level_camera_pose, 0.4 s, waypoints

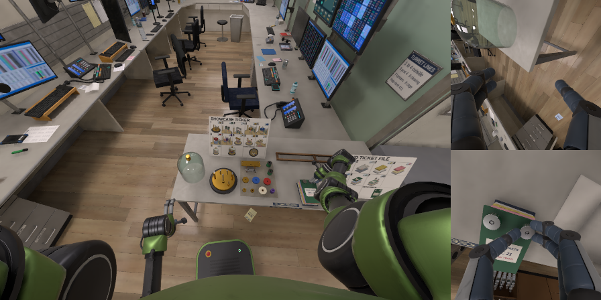R 554 880 395, 5 100 1, 92 -5 40, 14, tips 0 -16 144, 12 15 146, -12 15 146. L -269 813 198, -13 71 69, 13 70 -70, 98, tips 0 58 145, 12 -57 146, -12 -57 147. Base. Camera 959, 0 81 59, 100 0 0
R639720349505600501592495540014t500500500i500500500m500500500 L433703299487571569513570430098t500500500i500500500m500500500 B500500500

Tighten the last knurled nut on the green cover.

R639720349504600497583495444000t500523488i500482493m500484493 L433703299487571569513570430099i500499500
